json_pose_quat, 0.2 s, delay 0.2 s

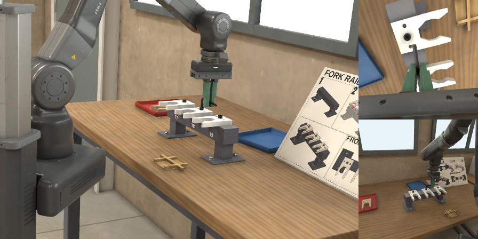R 393 -347 147, 0 0 -100, -60 80 0, 5. Base. Camera -1254 -716 529, 93 26 -25, 28 -96 6
{"arm": {"position": [0.393, -0.347, 0.147], "rotation": [0.001, 0.319, -0.948, 0.000], "gripper": 0.005}, "base": [0.000, 0.000, 0.000]}

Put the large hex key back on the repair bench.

{"arm": {"position": [0.390, -0.343, 0.147], "rotation": [0.002, 0.289, -0.957, -0.002], "gripper": 0.000}}
